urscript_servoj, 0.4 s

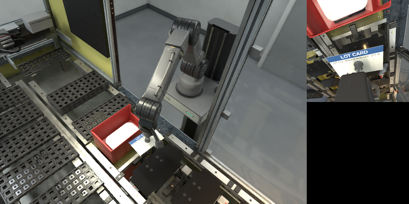R joints -7 27 12 91 -6 63 115, 545 143 161, 0 0 -100, -100 8 0, 0. Torso joints 590. Base. Camera 887 472 922, -50 -45 -74, -70 71 4
servoj([-0.1258, 0.4655, 0.2101, 1.5901, -0.1056, 1.0977, 2.0102])
rq_move(255)
set_torso([0.590])
set_base([0.000, 0.000, 0.0000])

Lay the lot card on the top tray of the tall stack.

servoj([0.0368, 0.5931, -0.1044, 1.4250, 0.0637, 1.1270, 1.5232])
set_torso([0.591])
